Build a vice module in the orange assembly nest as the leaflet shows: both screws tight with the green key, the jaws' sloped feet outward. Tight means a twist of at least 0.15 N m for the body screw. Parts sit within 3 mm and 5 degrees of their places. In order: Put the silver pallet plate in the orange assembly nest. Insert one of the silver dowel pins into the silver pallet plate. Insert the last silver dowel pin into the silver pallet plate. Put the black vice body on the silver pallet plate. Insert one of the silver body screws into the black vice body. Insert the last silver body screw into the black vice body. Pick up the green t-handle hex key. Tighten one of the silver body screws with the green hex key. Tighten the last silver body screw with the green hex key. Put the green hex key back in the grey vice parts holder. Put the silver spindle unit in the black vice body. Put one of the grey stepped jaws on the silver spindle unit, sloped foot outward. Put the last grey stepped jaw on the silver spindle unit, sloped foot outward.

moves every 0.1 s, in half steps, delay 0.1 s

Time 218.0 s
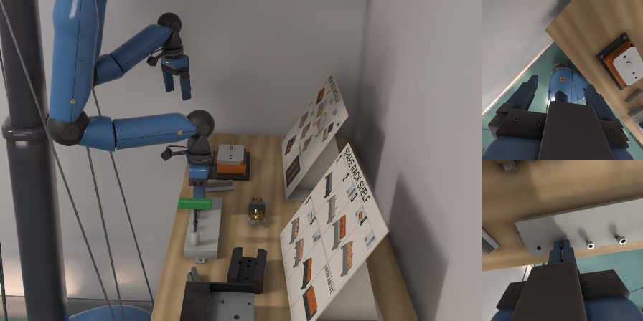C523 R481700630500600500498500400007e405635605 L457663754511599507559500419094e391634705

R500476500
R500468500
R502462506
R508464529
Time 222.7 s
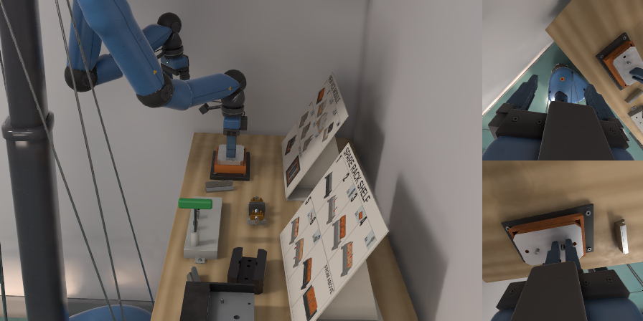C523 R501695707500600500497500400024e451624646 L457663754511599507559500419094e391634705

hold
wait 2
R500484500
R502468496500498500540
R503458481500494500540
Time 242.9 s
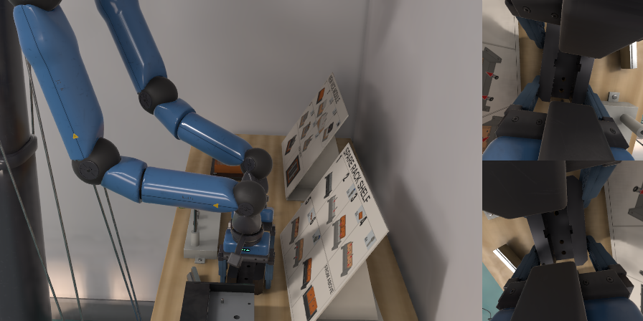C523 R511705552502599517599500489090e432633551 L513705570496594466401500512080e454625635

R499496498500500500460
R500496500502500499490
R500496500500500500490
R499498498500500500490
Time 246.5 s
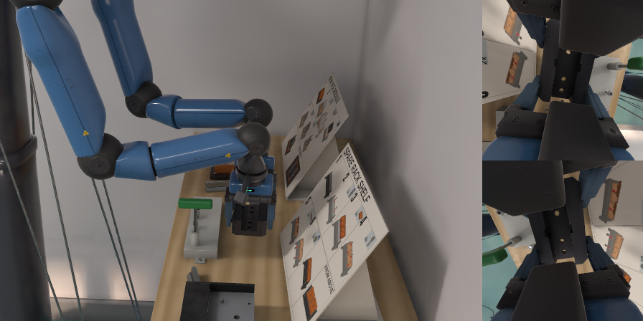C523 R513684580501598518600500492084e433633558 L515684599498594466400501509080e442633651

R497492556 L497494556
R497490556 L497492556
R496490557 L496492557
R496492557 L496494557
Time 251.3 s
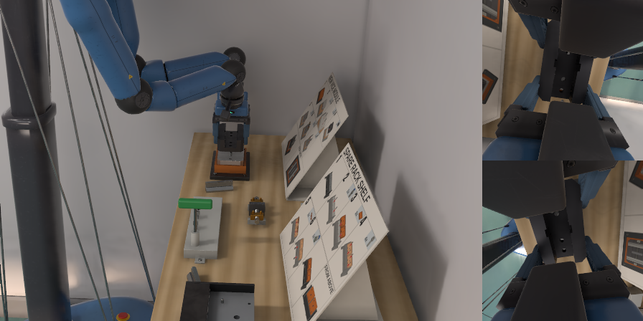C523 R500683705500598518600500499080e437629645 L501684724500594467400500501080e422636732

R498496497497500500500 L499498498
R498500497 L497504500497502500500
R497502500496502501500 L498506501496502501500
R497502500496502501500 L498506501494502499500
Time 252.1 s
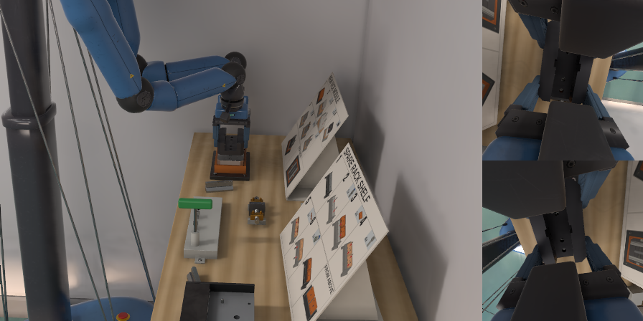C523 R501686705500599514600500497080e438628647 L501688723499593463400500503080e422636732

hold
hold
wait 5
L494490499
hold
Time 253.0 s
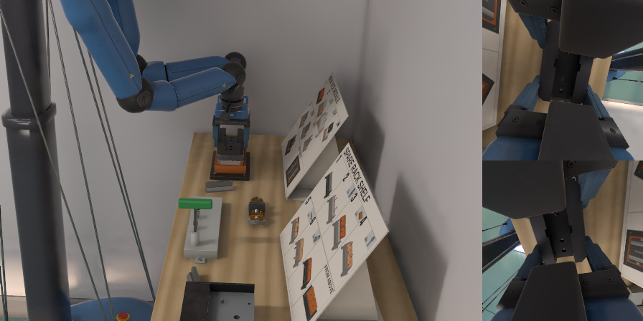C523 R501686705500599514600500498080e437628646 L501688723499593463400500503080e422636732

hold
hold
R499494498 L496494498
R499498498 L496498498
R499502498 L496502498
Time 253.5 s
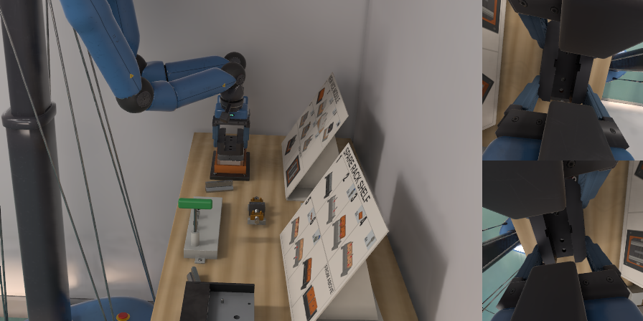C523 R500687705500599514600500498080e437628646 L501688723499593463400500502080e422636732

R499504498 L497504500
R499504498 L497504500
R499504498 L496502501
R499502498 L494502499
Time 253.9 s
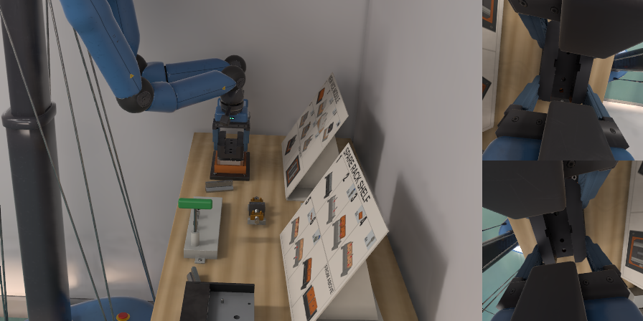C523 R501689705500599514600500498080e437628646 L501691723499593463400500502080e422636732

R497504500 L494502499
R497502500 L494502499
R497500500 L494500499
hold
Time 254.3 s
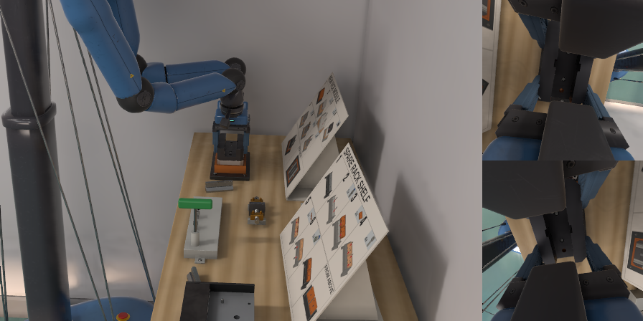C523 R501691705500599514600500498080e438628646 L501692723499593463400500502080e422636732

hold
R497492500500500500500 L498492501500500500500
hold
hold
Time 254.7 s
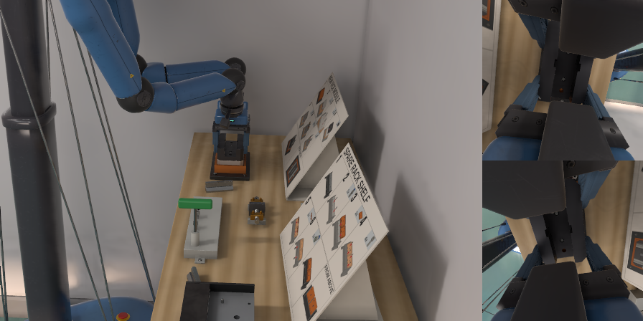C523 R501691705500599514600500498080e438628646 L501692723499593463400500502080e422636732

hold
R496490498
hold
hold
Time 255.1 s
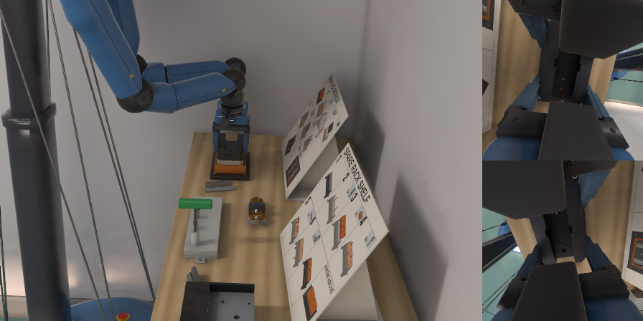C523 R501691705500599514600500498080e438628646 L501692723499593463400500503080e422636732

hold
R497498500500500500514 L497498500500500500514
hold
hold
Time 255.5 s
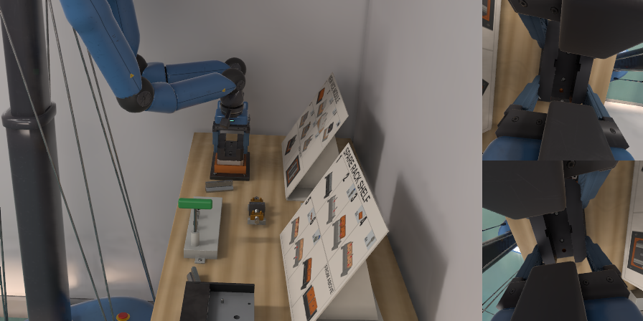C523 R501691705500599514600500497080e438628646 L501692723499593463400500503080e422636732

hold
hold
hold
hold
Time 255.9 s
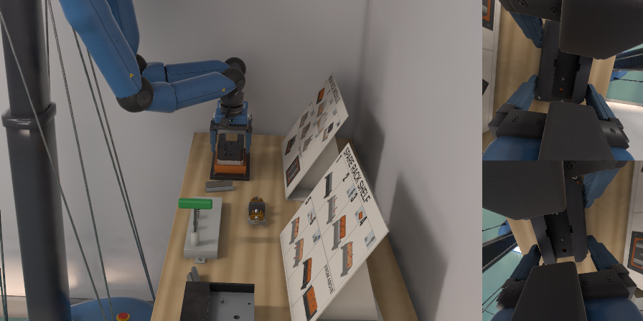C523 R500690705500599514600500498094e438628647 L501692723499593463400500503094e422636732

hold
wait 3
L502500499
hold
hold
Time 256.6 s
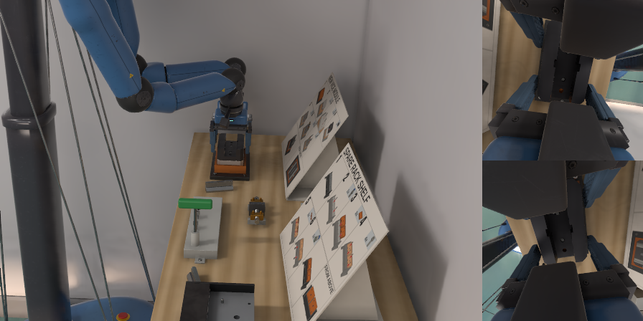C523 R500690705500599514600500498094e438628647 L501692723499593463400500503094e423636732

hold
R500486500 L498484501
R497470500 L498466501
R498456497500502500500 L497448500
R498450490500506500460 L496438501500496500500
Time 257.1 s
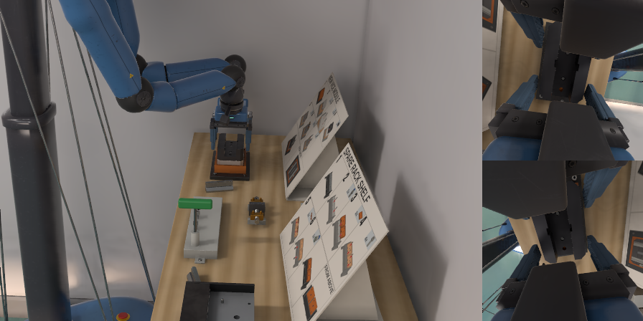C523 R500687704500599514600500498094e437628646 L501689723499593463400500502094e423636732

R494456470498516501460 L490442510502482499500
R489470449497526500460 L482452520504466499500
R483488427496536501460 L473464528506450501500
R477500411496544501460 L467476533507442503500
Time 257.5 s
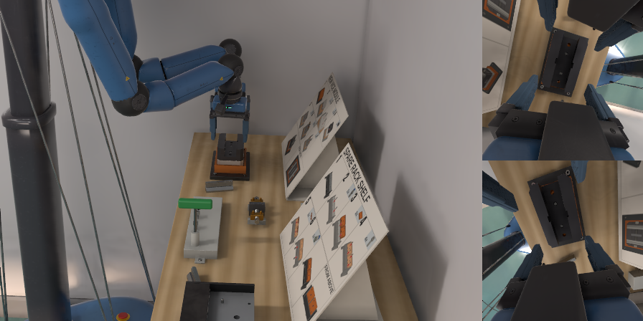C523 R499678698502599513599500486078e434630643 L499676725505594465401501489094e419636732

R477506404496550501473 L464482535508438504500
R478510403495550503500 L465484537505438504500
R478512403495550503500 L465488537505438504500
R478514403495550503500 L466488538506438505500
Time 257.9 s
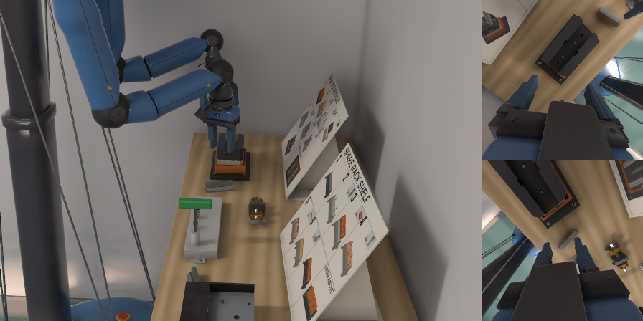C523 R494679678505599509588500452039e424635632 L491672733517595474416500445094e407637729

R478512403495550503500 L466488538506438505500
R477512401497550502500 L463486538505436507500
R476512402497550502500 L460486537503436508500
R476512402496550505500 L459486536503438508500
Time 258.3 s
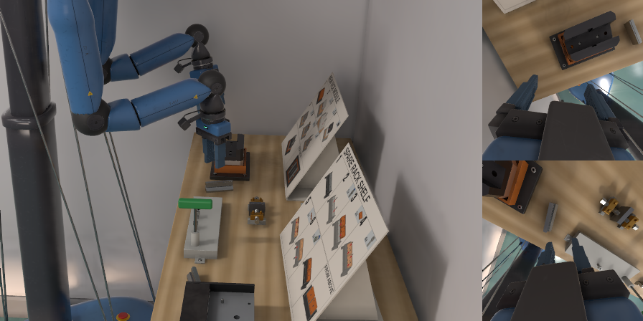C523 R488682653505600504559500419036e410637623 L482668743522597489457500410094e396635725

R477512404496550505500 L459488536503438508500
R478512406496550505500 L460488537501438509500
R479512407498548504500 L460486537500438510500
R480514416498544504500 L461488535499440508500
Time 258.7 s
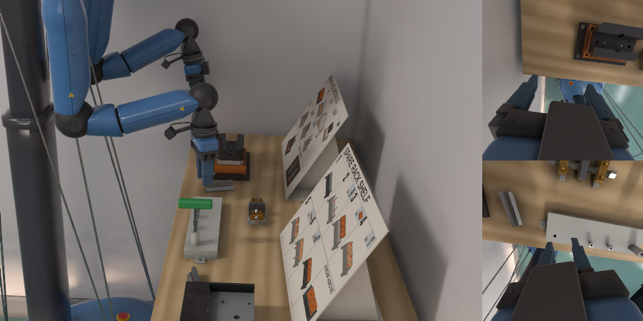C523 R484685635502600501529501404036e404637622 L475666750519598499498500400094e393635723

R485516433497534502500 L467490530500450507500
R487516450497524502500 L474490523499460506500
R494516470498516501500 L481492515500472503500
R499516484498510501500 L488496511500482503500
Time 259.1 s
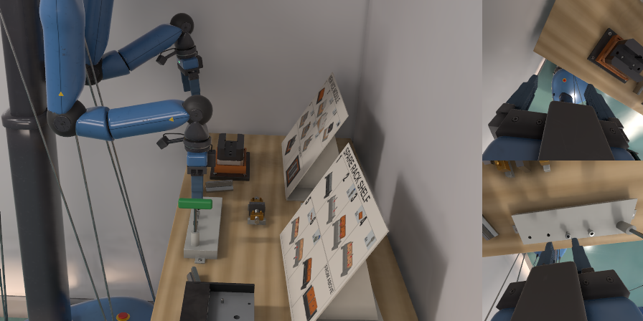C523 R480688620500600500502500400036e400636623 L467663756513599505536500407094e392634721

R500510493 L495498506500490503500
R500504497500500500500
R500502500
hold
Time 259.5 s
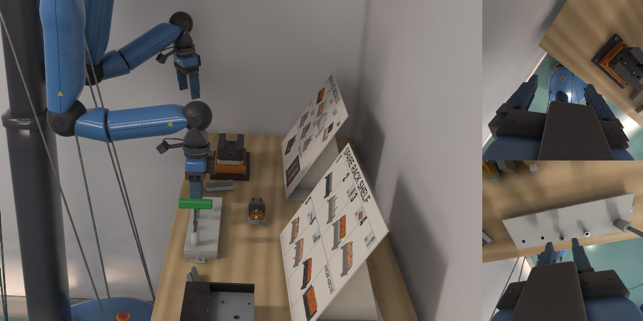C523 R479690617500600500498500400036e400636623 L466663758511599506545500410094e393634721

hold
hold
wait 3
R500510500
R503522500
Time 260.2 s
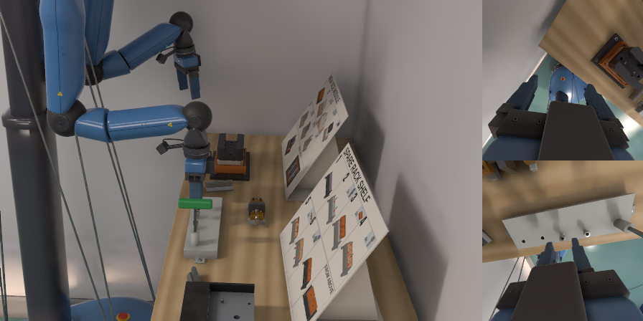C523 R479691617500600500498500400036e400636623 L466663758511599506544500410094e393634721

R504530499
R503532500
R503526500
R500516500
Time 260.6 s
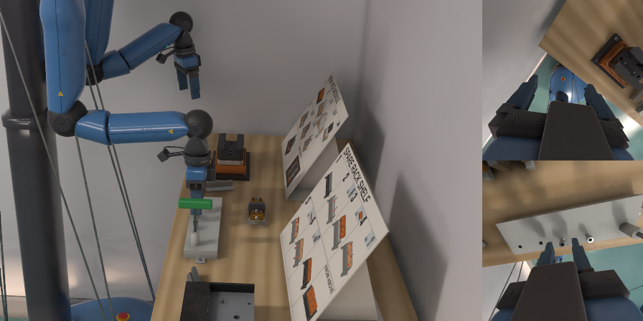C523 R480697617500600500498500400036e400636623 L466663758511599506544500410094e393634721

R500508500 L498500501
R500504500
hold
hold
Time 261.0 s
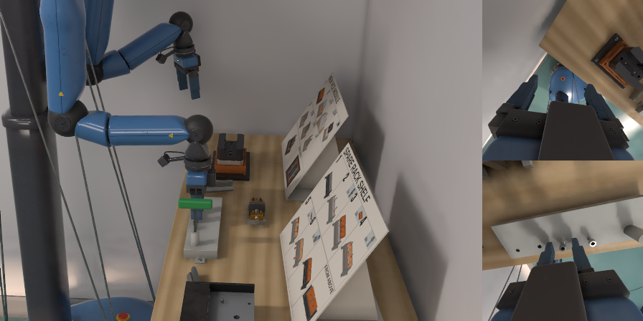C523 R480699617500600500498500400036e401636623 L465663758511599506544500410094e393634721

R500500500500498500464
hold
R500500500500500500500
hold
